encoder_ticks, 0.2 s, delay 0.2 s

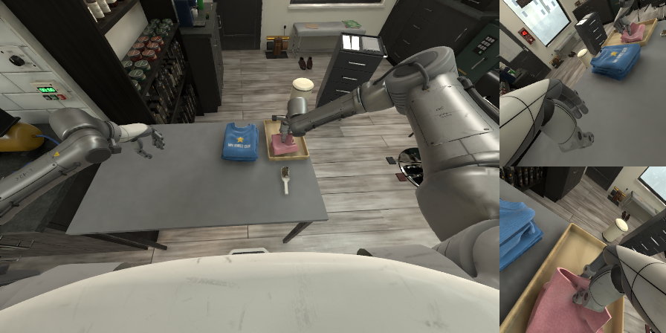R joints 81 43 -119 87 57 -37 94, 706 -205 35, -24 3 -97, 96 -11 -24, 3, tips 16 35 135, 28 54 136, 4 55 137, -11 52 131. L joints 13 69 -21 130 57 -61 21, 533 337 185, 0 0 -100, -86 50 0, 35, tips 14 -26 134, 25 -77 135, 6 -77 136, -11 -77 131. Torso joints 819. Base. Camera 125 -2 684, 54 -3 -84, -5 -100 0
2973,2532,696,3035,2699,1623,3114,3,16,35,135,28,54,136,4,55,137,-11,52,131,2191,2833,1804,3525,2696,1352,2283,35,14,-26,134,25,-77,135,6,-77,136,-11,-77,131,819,0,0,2048

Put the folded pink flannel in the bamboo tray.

2958,2526,707,3025,2678,1598,3166,0,19,67,123,21,38,128,6,43,131,-11,52,131,2193,2833,1803,3523,2696,1351,2282,35,15,-25,134,25,-77,135,6,-77,136,-11,-77,131,818,0,0,2048
